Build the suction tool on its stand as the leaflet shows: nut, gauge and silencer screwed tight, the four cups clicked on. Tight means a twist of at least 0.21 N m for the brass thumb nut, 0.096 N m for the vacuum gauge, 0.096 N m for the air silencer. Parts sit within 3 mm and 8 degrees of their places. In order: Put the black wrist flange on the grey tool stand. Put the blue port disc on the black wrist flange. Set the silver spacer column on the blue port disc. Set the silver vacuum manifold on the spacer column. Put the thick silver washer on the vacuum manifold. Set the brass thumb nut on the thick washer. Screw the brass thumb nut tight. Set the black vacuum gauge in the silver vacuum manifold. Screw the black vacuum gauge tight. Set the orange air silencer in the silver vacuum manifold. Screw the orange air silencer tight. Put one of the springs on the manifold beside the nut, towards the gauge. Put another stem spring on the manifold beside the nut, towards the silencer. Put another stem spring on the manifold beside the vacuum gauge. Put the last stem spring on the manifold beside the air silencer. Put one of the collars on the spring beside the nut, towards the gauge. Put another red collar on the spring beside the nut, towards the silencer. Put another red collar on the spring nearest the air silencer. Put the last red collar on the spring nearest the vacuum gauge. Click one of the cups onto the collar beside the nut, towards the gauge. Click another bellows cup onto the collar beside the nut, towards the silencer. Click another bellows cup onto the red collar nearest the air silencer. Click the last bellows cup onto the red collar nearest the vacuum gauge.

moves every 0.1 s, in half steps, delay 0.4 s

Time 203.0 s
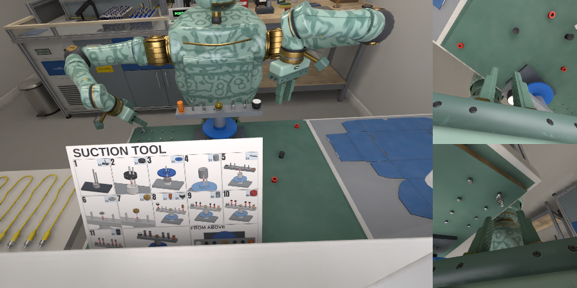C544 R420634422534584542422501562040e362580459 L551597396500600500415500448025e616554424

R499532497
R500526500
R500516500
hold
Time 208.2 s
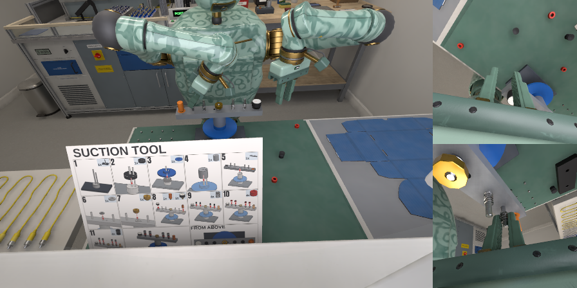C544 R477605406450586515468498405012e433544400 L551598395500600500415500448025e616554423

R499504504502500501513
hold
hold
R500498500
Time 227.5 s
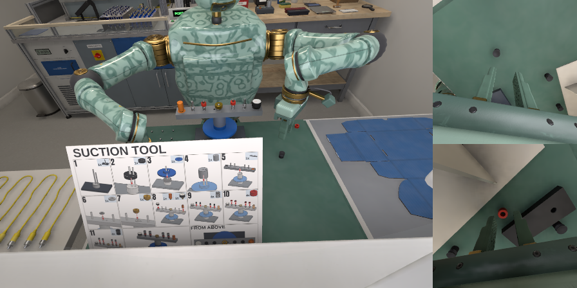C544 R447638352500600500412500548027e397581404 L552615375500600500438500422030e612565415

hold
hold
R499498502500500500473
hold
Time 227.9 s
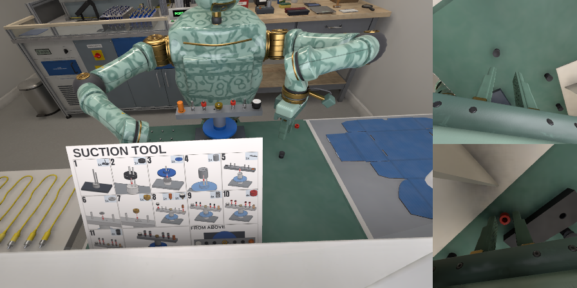C544 R447643351500600500412500548027e397583404 L552615375500600500438500422030e612565414

hold
hold
hold
hold
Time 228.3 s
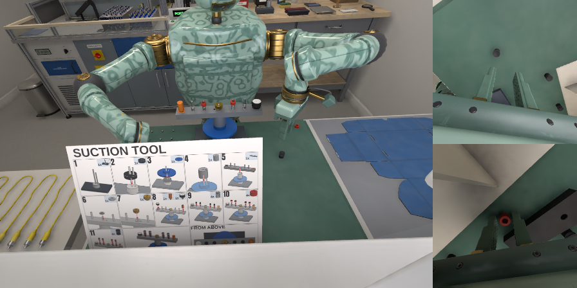C544 R447643351500600500412500548017e397583404 L552615375500600500438500422030e611565414

R502484501
R503466503500494500500
R507440513500480500500
R511418524500464500500
R522410538502450501500
R528412551502438501500
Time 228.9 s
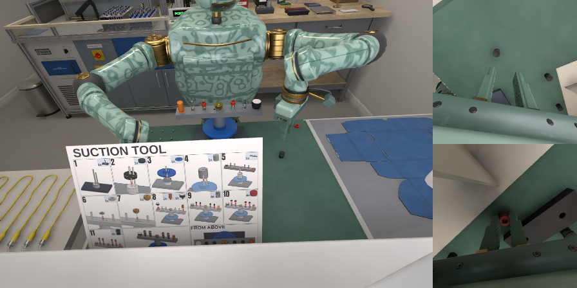C544 R448640351500600500411500546017e397582404 L552615375500600500438500422030e611565414

R533420561503430499500
R537426568503424499500
R540430573503420499500
R543436576503418499500
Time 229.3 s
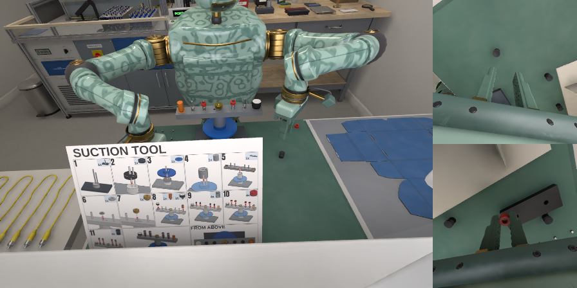C544 R452622359500600500401500512017e396570405 L552615375500600500438500422030e611565414

R544442579503420499500
R545446583503422499500
R546450586502426501500
R548456586502432501500
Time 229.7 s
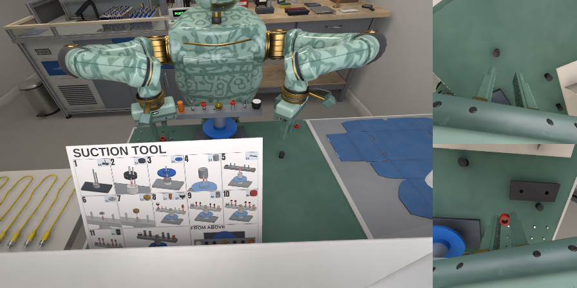C544 R460607374500600500410500455017e396560408 L552615375500600500438500422030e611565414

R548466586503442499500
R546476581503454499500
R533492561503472499500
R522504538503488499500
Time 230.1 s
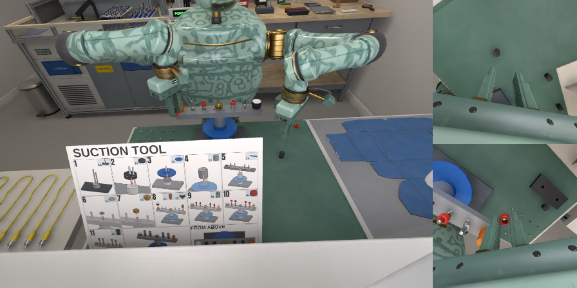C544 R469597392499600500447499415017e400552408 L552615375500600500438500422030e611565414

R509506518501496498500
R502502507
hold
hold
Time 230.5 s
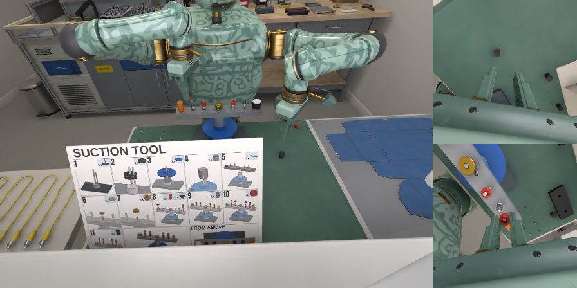C544 R477594405500600500467500405017e405550406 L552615375500600500438500422030e611565414

R504508499498500499500
R506516500
R506516502498500499500
R502512501
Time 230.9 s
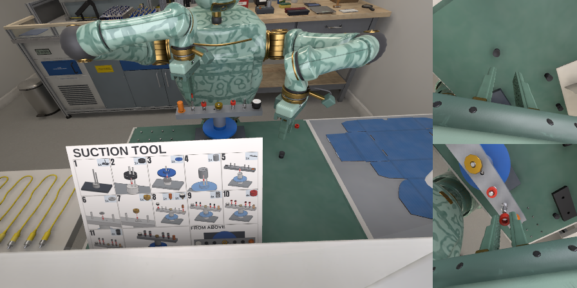C544 R477595406500600500468500405017e405550406 L552615375500600500438500422030e611565414

R499512502
R499510502
hold
R502504501
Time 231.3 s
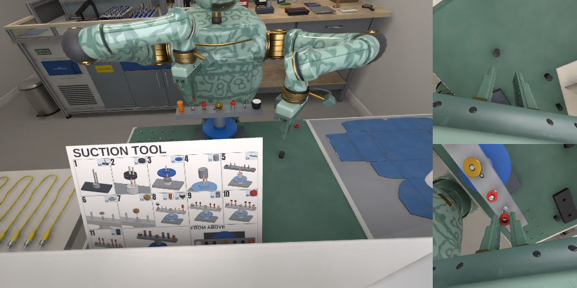C544 R478598406501600499468499405017e406552405 L552615375500600500438500422030e612565414

hold
hold
R501508503
R501516503
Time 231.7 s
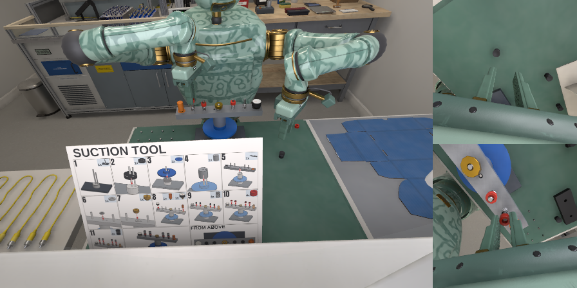C544 R478600406500600499468499405017e405553404 L552615375500600500438500422030e611565414

R502518501
R501514503
hold
hold
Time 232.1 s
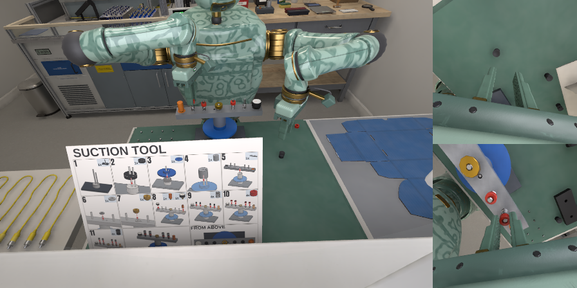C544 R478601406500600499468499405017e405554404 L552615375500600500438500422030e611565414

R502500501
hold
R502500501499500497513
hold
R499500502500500500500
R499498502
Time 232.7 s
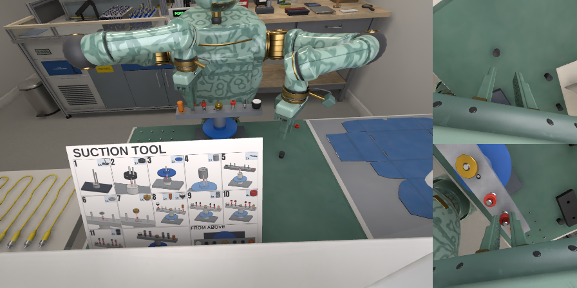C544 R478603406500600499468499405017e405555404 L552615375500600500438500422030e611565414

hold
hold
hold
R499486502 L505490510500502500500
R496470499 L514484523501506503500
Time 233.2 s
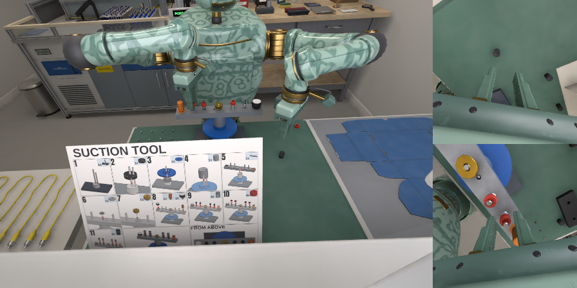C544 R478603406501600499468499405030e405555404 L552615375500600500438500422030e612565414

R478452491 L531488549505514506500
R455446482 L544498573508524507507
R431460472502500501500 L551510585512532510500
R415482465503500503500 L554518588515538511509
R411502462 L553528590517542512500
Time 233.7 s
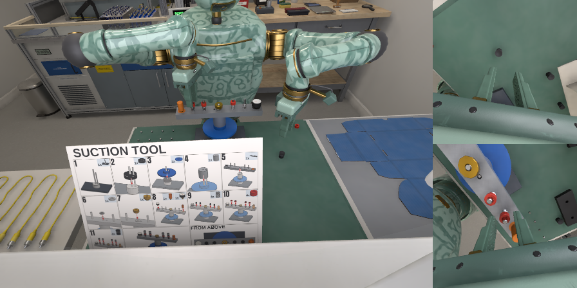C544 R477599405501600499468499405030e403552406 L554613379498600501435500424030e616565419

R419516464 L553534590520544510500
R445522476 L554542588522544509500
R470524489 L552548581521542507500
R489516496 L547560571518534503500
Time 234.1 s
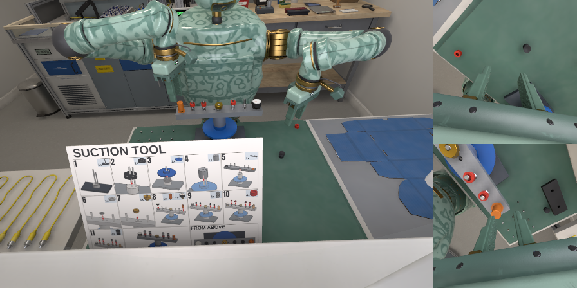C544 R462592398501600500468500405030e390552416 L565616397492599510418499442046e628569435

L538566558514528502500
L524556537510518501500
L510538516506508500500
L503520505
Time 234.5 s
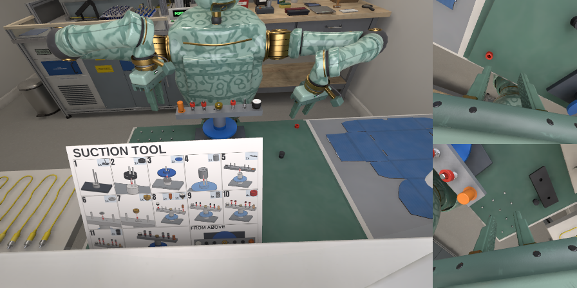C544 R452597394500600500468500405030e385555419 L575625415491596527405499470046e635575448

hold
hold
hold
L497508503498500499492
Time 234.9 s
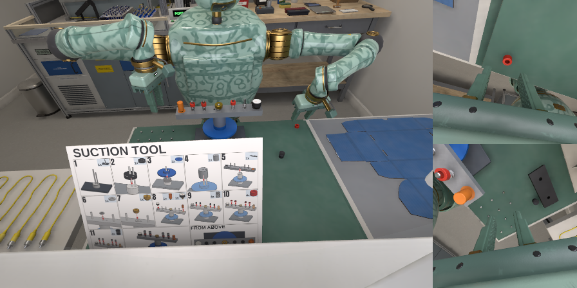C544 R452597394500600500468500405030e385555419 L580636421493594534402500481046e636578451

L496516505497500501488
L497526503
L497532501
L497526501
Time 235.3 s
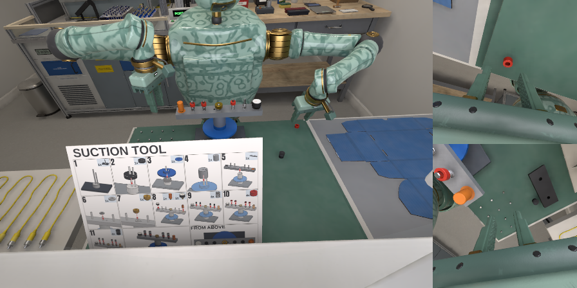C544 R452597394500600500468500405030e385555419 L579637421494594533402500481039e636578451

L500516500
hold
hold
L500500500500500500466
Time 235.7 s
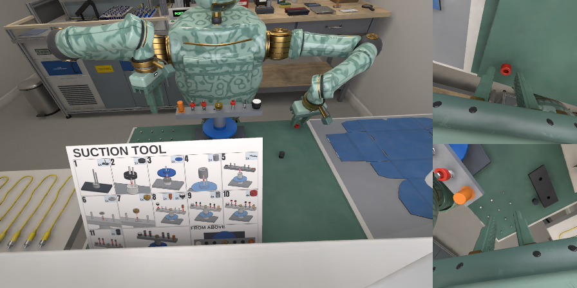C544 R452597394500600500468500405030e385555419 L579643422493594533402499481034e636580451

hold
hold
hold
hold
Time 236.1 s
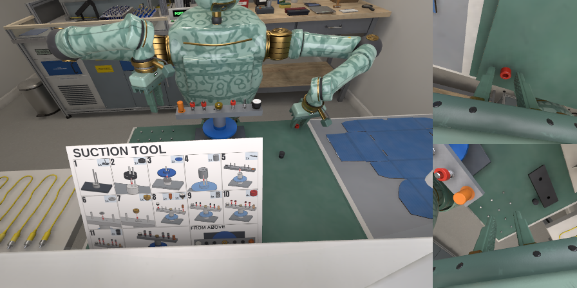C544 R452597394500600500468500405030e385555419 L579644422493594533402499481017e636580451

L499498502
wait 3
L500482500500498500500
L496462501500494500500
L484434499500484500500
L470412495500474500500
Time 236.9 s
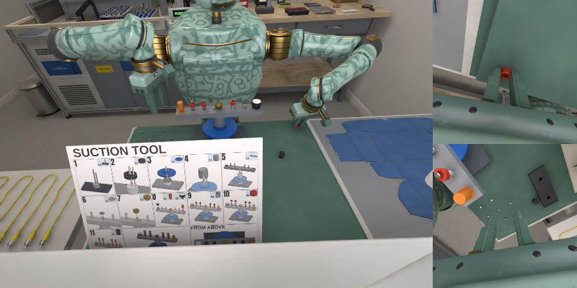C544 R452597394500600500468500405030e385555419 L579644422493594533402499481016e636580451

L455404490500462500500
L439406487502454501500e489468467
L428412484501450503500e482466457
L419418479501446503500e480466452
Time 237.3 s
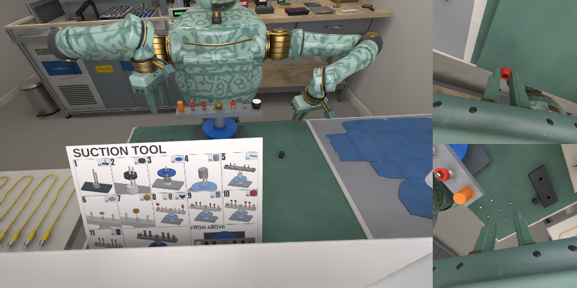C544 R452597394500600500468500405030e385555419 L576631421490594531405500470016e636577451

L413426477501444503500
L409432476501444503500
L403438476501448504500
L400444473501452504500
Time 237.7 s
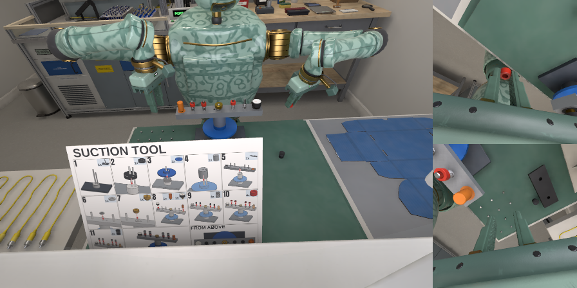C544 R452597394500600500468500405030e385555419 L561612417479594526422500437016e632570442

L400452473499458504500
L405464474499464502500
L426484481499478502500
L453502489499490502500e469492471
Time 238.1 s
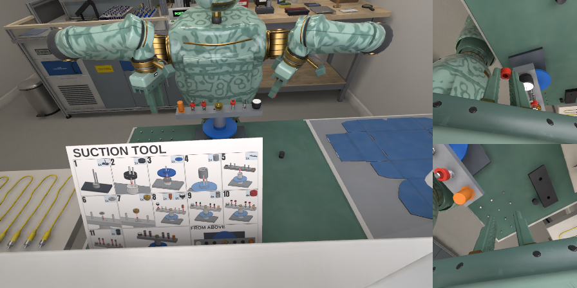C544 R452597394500600500468500405030e385555419 L542599411471594516451500413016e623563427

L478506495e488494490
L494502498499498502500e496496499
Le500502500
hold
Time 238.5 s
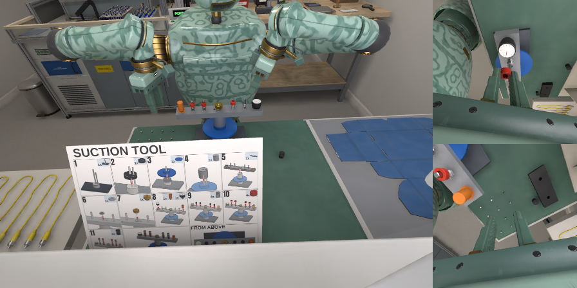C544 R451597394500600500468500405030e385555419 L526595407468594511467500405016e612559417

L499500502
L497502501
L489504501
L482510503
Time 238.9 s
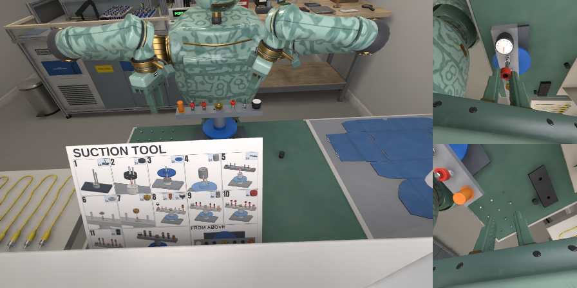C544 R452597394500600500468500405030e385555419 L525595406467594510468499405016e611558416

L484514503
L489516503502500501500
R500498500 L496514501
L498512499
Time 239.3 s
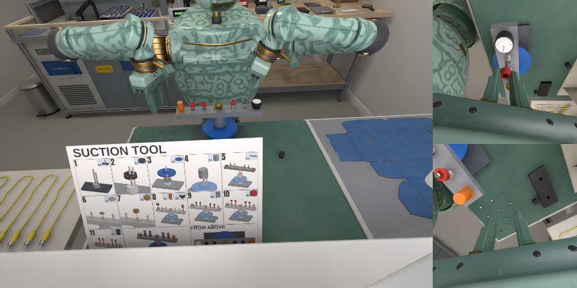C544 R452597394500600500468500405030e385555419 L523596406468594510468499405016e610559415

L500510500
L499508502
L499506502
hold
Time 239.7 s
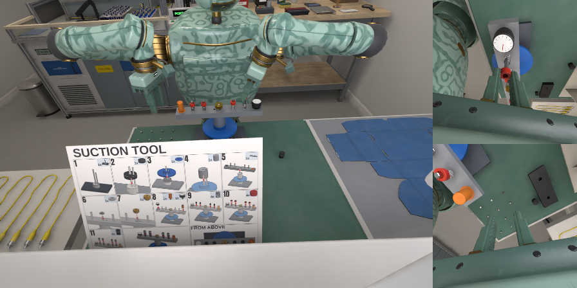C544 R451597394500600500468500405030e385555419 L522600406467594511468500405016e609560414

hold
hold
L499508502
L499516502
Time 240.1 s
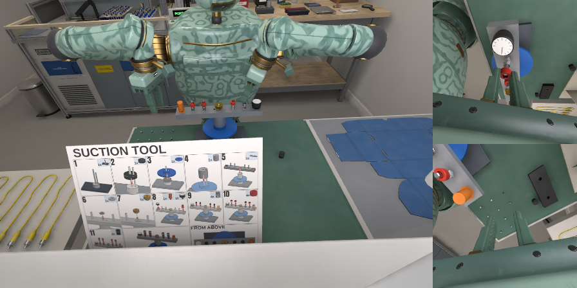C544 R451597394500600500468500405030e385555419 L522601407467594511468500405016e609561413

L499516502
L500512500
L500508500
hold
hold
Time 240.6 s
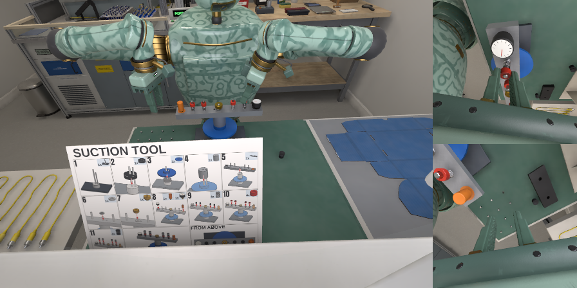C544 R451597394500600500468500405030e385555419 L522603407467594511468500405016e609563413

L499504502500500500514
hold
L500502500
hold
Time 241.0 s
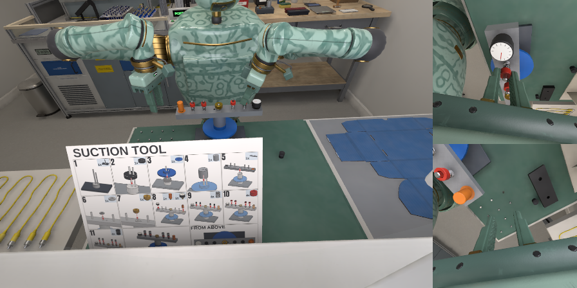C544 R451597394500600500468500405030e385555419 L522604407467594511468500405016e610563413

hold
hold
L499482502
L505466497
L530460478497500495500
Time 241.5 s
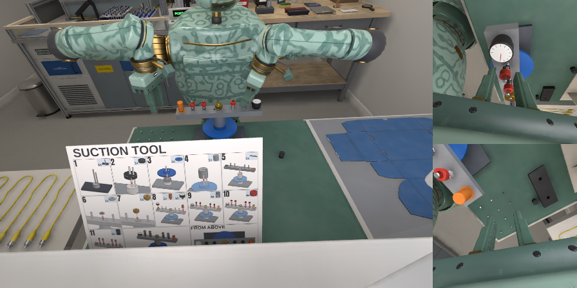C544 R451597394500600500468500405030e385555419 L522605407467594511468500405030e610563413

L557468457497500491504
L575496440496500486500
L584524434495500482512
L582548433492500479500
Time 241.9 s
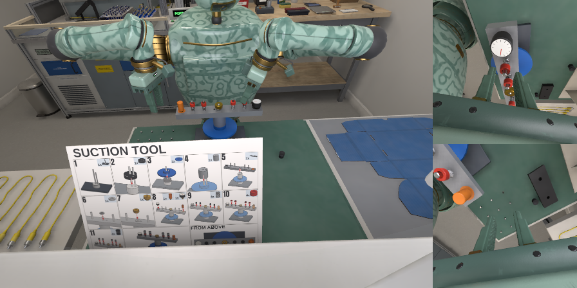C544 R451597394500600500468500405030e385555419 L524599404468594510468499405030e610560415

L575566440491500476500
L566582449491500476500
L557592457493498477500
L541600469493500481500
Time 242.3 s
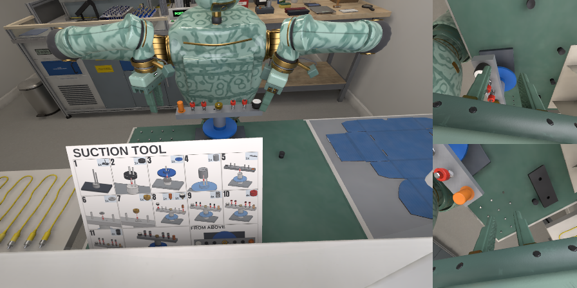C544 R451597394500600500468500405030e385555419 L541603391480598507468500405046e615560420

L527598479493500483500
L516578490
L507552498497500495500
L502526501
